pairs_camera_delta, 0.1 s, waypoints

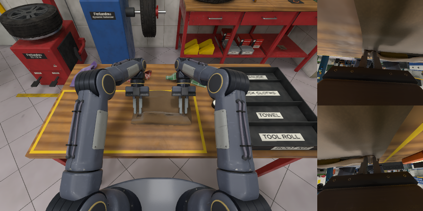R 121 27 727, 0 100 6, 100 0 -1, 14. L -102 28 729, 0 100 6, 100 0 0, 14. Base. Head 0 52. Camera 615, 0 -61 -79

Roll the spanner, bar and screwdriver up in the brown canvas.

R: position x=+1 y=-3 z=+1 rotation rx=+1.0 ry=+0.0 rz=+0.0 | L: position x=+0 y=-2 z=+1 rotation rx=+0.7 ry=+0.0 rz=+0.0 | base forward=+1 left=+0 turn_left=-0.1 | head pan=+0.8 tilt=-0.2
